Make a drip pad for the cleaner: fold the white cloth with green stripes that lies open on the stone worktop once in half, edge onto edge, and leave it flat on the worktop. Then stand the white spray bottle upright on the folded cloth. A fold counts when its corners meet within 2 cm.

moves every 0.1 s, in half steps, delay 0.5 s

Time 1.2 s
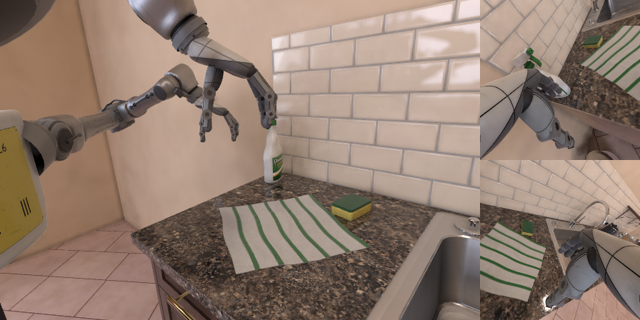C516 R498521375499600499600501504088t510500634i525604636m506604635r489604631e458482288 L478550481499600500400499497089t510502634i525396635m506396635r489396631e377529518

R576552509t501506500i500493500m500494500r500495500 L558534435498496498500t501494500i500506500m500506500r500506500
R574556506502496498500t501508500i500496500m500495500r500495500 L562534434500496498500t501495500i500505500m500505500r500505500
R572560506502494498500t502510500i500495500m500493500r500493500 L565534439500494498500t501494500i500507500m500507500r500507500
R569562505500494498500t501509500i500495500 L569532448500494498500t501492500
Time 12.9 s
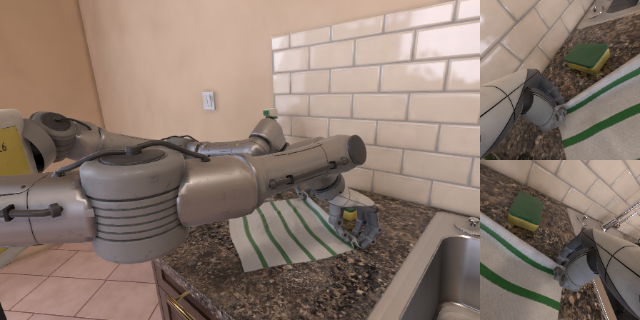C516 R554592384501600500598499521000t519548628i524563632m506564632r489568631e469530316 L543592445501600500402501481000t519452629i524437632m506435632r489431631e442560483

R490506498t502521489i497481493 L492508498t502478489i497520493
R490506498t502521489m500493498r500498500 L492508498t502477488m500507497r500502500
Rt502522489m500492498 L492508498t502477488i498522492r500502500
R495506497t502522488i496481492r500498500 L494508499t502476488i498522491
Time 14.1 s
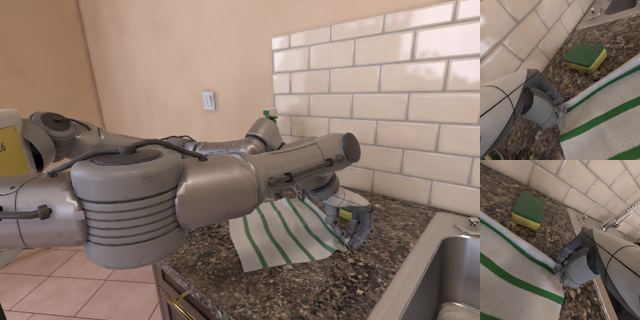C516 R552592384501600500598499521000t519551629i524564635m505559633r489558631e469530313 L541592444502600500402502481000t519449630i523436636m506441633r489442631e440560484

Rt502524487 L498506502t502476487i491520491m500510496
Rt502524487m500491496 Lt502476487i490517493r500501500
Rt502524487i495479491 Lt502475486i490517492
R495502497t502524487 L496502499t503475486i490518492
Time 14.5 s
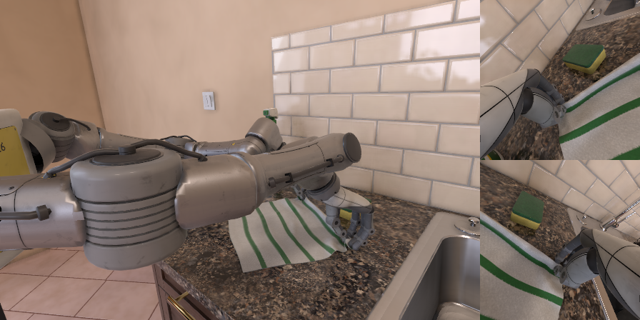C516 R552592384501600500598499521000t519551630i526563635m505559634r489557631e469530313 L541592443502600500402501481000t519448630i524437636m506442634r489444631e440560484

R495496495500500500500t502525487i496478491 L494496499500500500500t503474486m500511495r500501500
R494490492500500498500t502525486i500476490 L494488499500500498500t503475486
R492482492501500496500t502525486 L492480500503498497500t503474486
R489474493501500496500t502525486r500499500 L488472499503498495500t503474485i489519491r500501500
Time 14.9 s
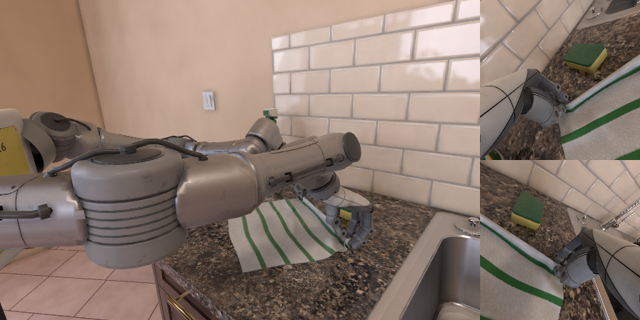C516 R552592384501600500598499521000t519551630i526563635m506559634r489556631e469530313 L541592444501600500402501481000t519448630i531442635m506441634r489445631e440560484

R487470493499500494500t502525486 L485468501501500494500t503474485
R483468492499502494500t502524486 L484468500501500494500t503474485i490521490m499512494
R479466491501502494500t502524486 L482470500501500494500t503474485i492523489
R476468488502500492500t502524486 L476470497502500492500t503474485
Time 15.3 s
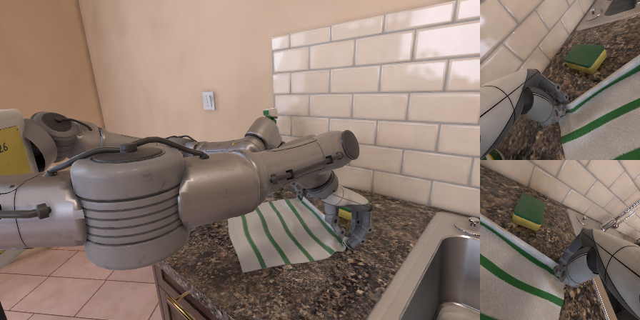C516 R551591384502600501598498521000t519552630i517565636m505557633r489556631e469529312 L540591444502600500402502481000t519447630i532442635m507441635r489446631e440560485

R472468488502500490500t502524486 L471468493502500490500t503474485
R468468487503500488500t502524486 L466468494505500489500t503474485
R466468486503500488500t502524486 L464470496505500489500t503474485
R466472488503500488500t502524486 L464472496503498488500t503474485
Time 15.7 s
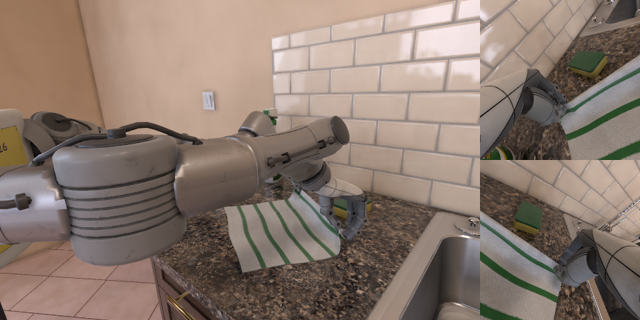C516 R549585384506600501598494521000t519552630i518565636m505557634r489556631e470525308 L538585443507600501402507481000t519447631i527438636m506441635r489447631e439559487

R466474488501502488500t502524486 L464474494503498488500t503474485
R466478488501502488500t502524486 L464480494503500488500t503474485
R466482488502500490500t502524486 L464482494503500488500t503474485
R468488489502500492500t502524486 L466486494502500490500t503474485
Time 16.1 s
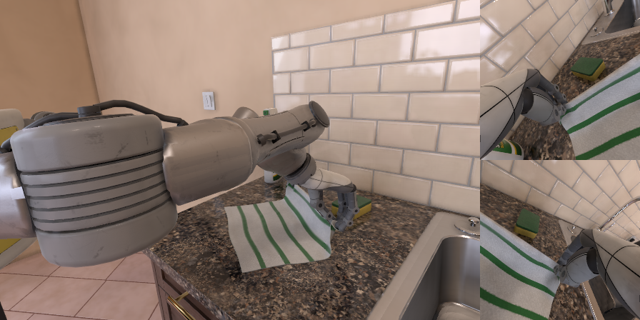C516 R543579382514599503597486521000t519552630i518565636m505557634r489556631e469519300 L532579442514599503403514482000t519447631i528438636m506441635r489447631e435558490

R470490487502500492500t502524486 L469490493502500492500t503474485
R472492490502500492500t502524486 L473494494504500493500t503474485
R476494490499502494500t502524486 L477494495503498495500t503474485e492500506
R479496491499502496500t502524486 L480496496501498496500t503474485
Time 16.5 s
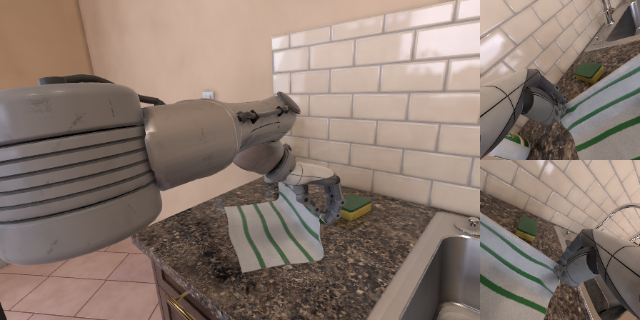C516 R537574381523597505595477520000t519552630i518565636m505557634r489556631e468514294 L526574441523597504405523482000t519447631i528438636m506441635r489447631e431559493

R483498494501500496500t502524486 L484496498501500496500t503474485
Rt502524486 Lt503474485
Rt502524486 Lt503474485
Rt502524486 Lt503474485
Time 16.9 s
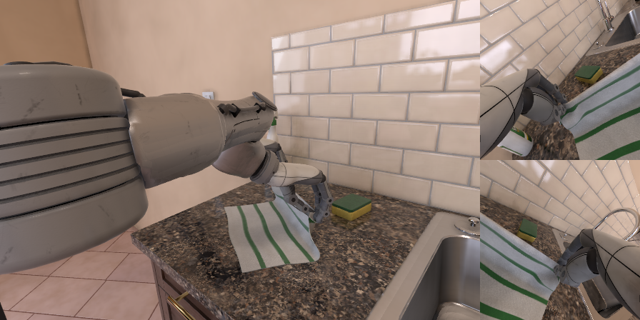C516 R531572380529596506593471520000t519552630i518565636m505557634r489556631e467512289 L520573439529595506406530482000t519447630i528438636m506441635r489447631e427561496

Rt502524486 Lt503474485
R497496495t502524486 Lt503474485
Rt502524486 L496496501t503474485
R495496495t502524486 L492498500t503474485
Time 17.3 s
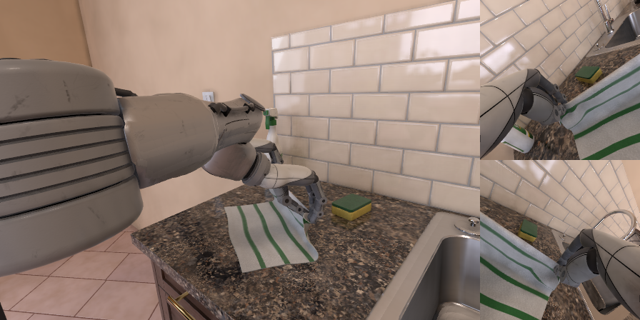C516 R529572380531595506593469520000t519552630i518565636m505557634r489556631e467511288 L518572439531595506407532482000t519447630i528438636m506441635r489447631e425561497

R489498493t502524486 L488498497t503474485
R483498492500500498500t502524486 L482498496500498498500t503474485
R481500494501500496500t502524486 L479500495501498496500t503474485
R477502493499502496500t502524486 L475502494501500496500t503474485
R475504492501502496500t502524486 L473504494503500497500t503474485
R471506491501500496500t502524486 L473506494503500497500t503474485
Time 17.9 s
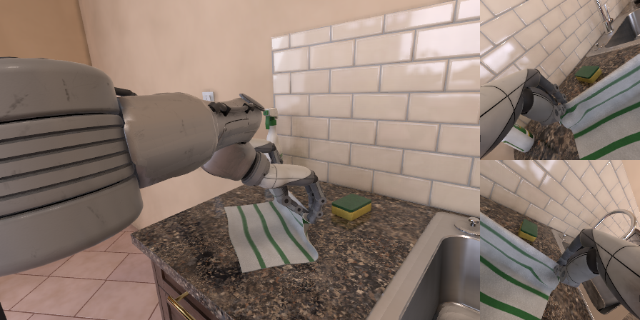C516 R528572379531595506593469520000t519552630i518565636m505557634r489556631e467511288 L517572439531595506407531482000t519447630i528438636m506441635r489447631e425561497

R470510489501500496500t502524486 L471510493501500496500t503474485
R469512491501500496500t502524486 L466514494501500496500t503474485
R467516493501500496500t502524486 L466516494501500496500t503474485
R467520493499500496500t502524486 L468518495501500496500t503474485
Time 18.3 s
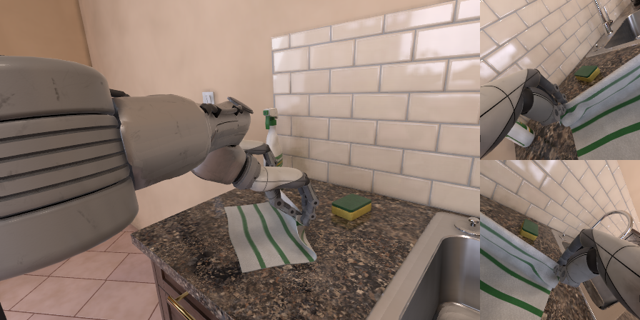C516 R524573379533594506592467520000t519552630i518565636m505557634r489556631e467511287 L513573438533594506408534482000t519447630i528438636m506441635r489447631e423562498

R467522491499502496500t502524486 L469522493501498496500t503474485e483514504
R469524491501502496500t502524486 L471522493501498496500t503474485e483516504
R471524493501500496500t502524486 L472524496503500497500t503474485
R473526492501500496500t502524486 L475524494503500497500t503474485
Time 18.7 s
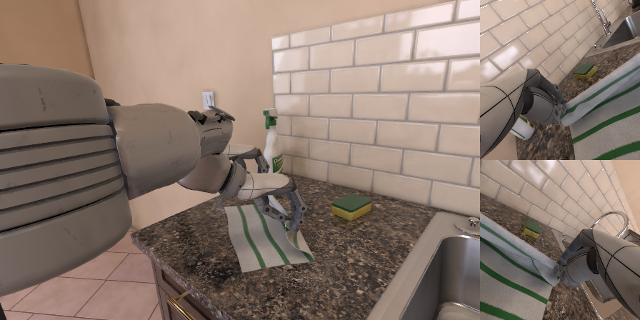C516 R518575378536593508591464520000t519552630i518565636m505557634r489556631e467512285 L507576437536593507409537483000t519447630i528438636m506441635r489447631e419565499

R475526492501500496500t502524486 L477524495501500496500t503474485
R479526493t502524486 L480524496t503474485
R482522496500500498500t502524486 L482522496500500498500t503474485
R485520495t502524486 L486518497t503474485
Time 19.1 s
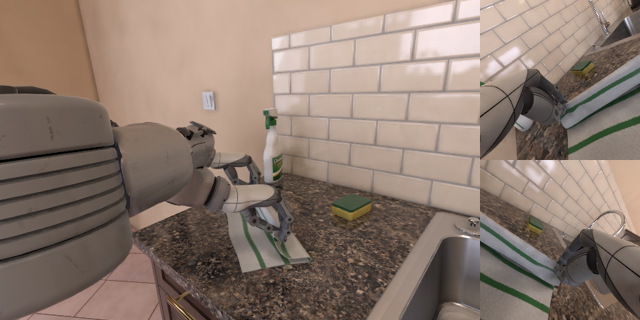C516 R512580376539592507590461519000t519552630i518565636m505557634r489556631e467515284 L501580436539592508410539482000t519447630i528438636m506441635r489447631e415568500

R487516495500500498500t502524486 L489516495500500498500t503474485
R491512496t502524486 L491514496t503474485
R495508495t502524486 L492510498t503474485
R497504495t502524486 L494504499t503474485
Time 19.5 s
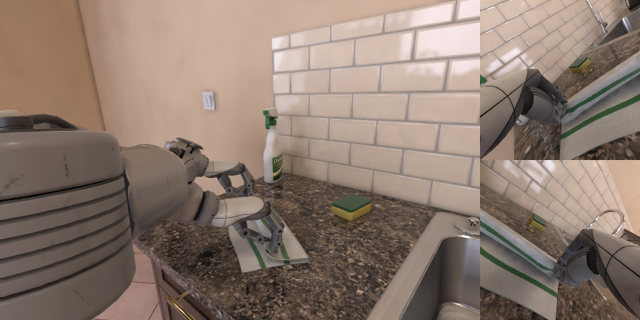C516 R507586376541591508589459519000t519552630i518565636m505557634r489556631e467519284 L497586435541591508411542483000t519447630i528438636m506441635r489447631e411572500

Rt502524486 Lt503474485
Rt502524486 Lt503474485
Rt502524486 Lt503474485
R498498498t502524486 Lt503474485
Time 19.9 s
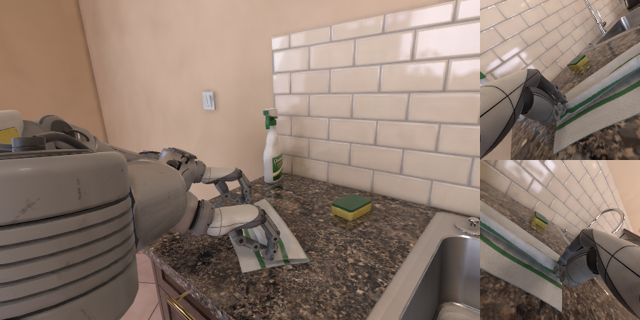C516 R505589375542591508589458519000t519552630i518565636m505557634r489556631e467522284 L495589434542591508411543483000t519447630i528438636m506441635r489447631e408575500

Rt502524486 L502498500t503474485
R500498498t502524486 L506498501t503474485
R504498499t502524486 L508496502t503475485
R506498499t502524486 L508496500t503475485
R504498499t502524486 L508498500t503474485
R502496500t502524486 L506498501t503475485
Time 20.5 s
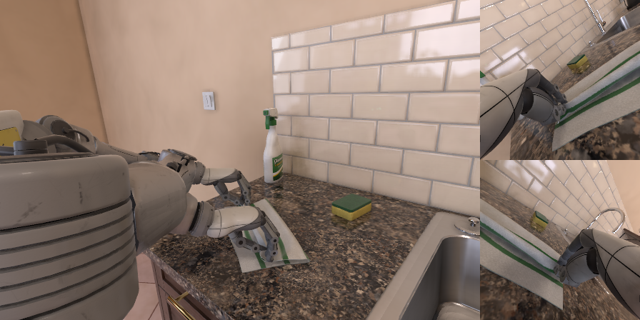C516 R505590375541591508589458519000t519552630i518565636m505557634r489556631e467522284 L494590434542591508411542483000t519447630i528438636m506441635r489447631e407576500

R502496500t501517491i504477491m501495497r500502500 L504496501t501482491i494520492m500509496r500498500
R502496498t499501500i505486496m501500500r500505500 L504496501t499497499i495511496m500504498r500495500
R505494497t497485504i504498499m501508502r500509500 L504494499t497513504i496500499m501496500r500492500e506492501
R506492499t497486505i502498499m501505502r500505500 L504492499t498512504i497502499m501499500r500495500
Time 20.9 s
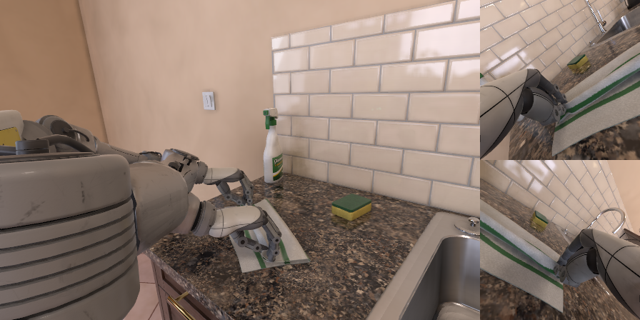C516 R506590375541591508589458519000t519552630i518565636m505557634r489556631e467522284 L496590435542591508411542483000t519447630i528438636m506441635r489447631e408576500

R506494499t497482504i501502499m501508501r500506500 L504492499t497517504i497500498m501495500r500494500
R504494499t499493501i501502500m500502500r500502500 L506492499t498509501i499500499m500498500r500498500
R504494499t499495500i500504500m500504500r500505500 L508492500t499506500i500496500m500496500r500495500
R506494501t500501500i500501501m500500499r500501500 L506494499t500502500i501498501m500499501r500498500
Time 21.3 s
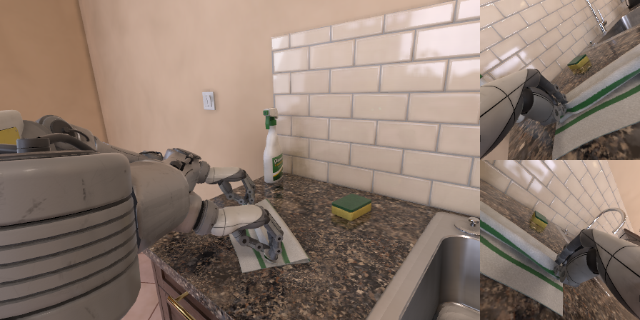C516 R507590376541591508589458519000t519551630i524564636m506558634r489559631e467522285 L498590435542591508411543483000t519448631i528438637m506441635r489444631e409575499

R506492501t500498500i500504500m500503500r500504500 L504494499t500503500i501495500m500496500r500495500
R506492499t500499500i500501500m500501500r500501500 L504494499t500501500i500498500m500499500r500498500
R504492499t499496500i500505500m500504501r500504500 L506492499t500503500i500495500m500496500r500496500
R504494499t499493500i500507500m500507500r500507500 L504492499t499506500i500493500m500493500r500494500
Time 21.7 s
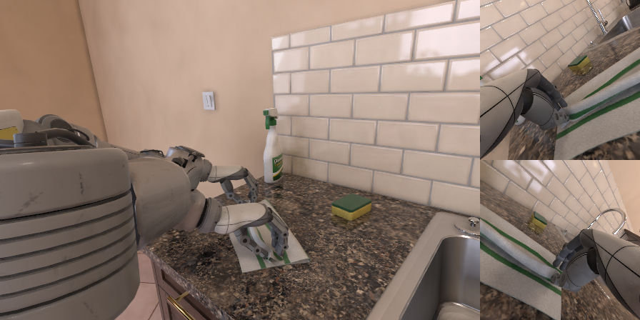C516 R509588376541591508589458519015t516534635i525565635m506566635r489565631e467521285 L499589435542591508411542483009t516463635i524438635m507437635r489438631e410574500

R502496498t499491500i500510500m500510500r500510500 L502494500t499509500i500490500m500490500r500491500
Rt498490500i500511500m500511500r500511500 Lt498510500i500489500m500489500r500489500
Rt498489499i500511500m500511500r500511500 Lt498511499i500489500m500489500r500489500
Rt499491499i500508500m500508500r500508500 Lt498510500i500490500m500490500r500489500
